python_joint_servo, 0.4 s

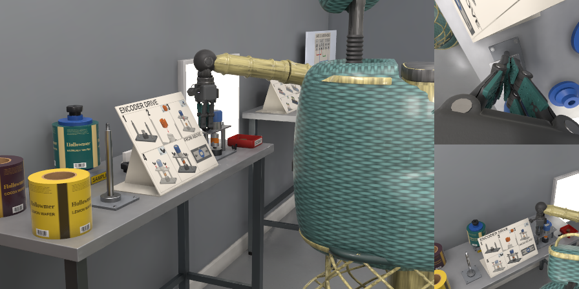R joints 124 81 68 114 100 98 -10, 591 -502 143, 0 1 -100, 68 -73 -1, 3. Torso joints 578. Camera 16 1579 519, 24 -95 -21, -97 -25 0
arm.servo_j([2.159, 1.414, 1.191, 1.993, 1.740, 1.717, -0.179])
arm.gripper.move(0.003)
torso.move(0.578)

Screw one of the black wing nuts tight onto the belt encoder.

arm.servo_j([2.165, 1.417, 1.188, 1.995, 1.740, 1.716, -0.075])
arm.gripper.move(0.022)
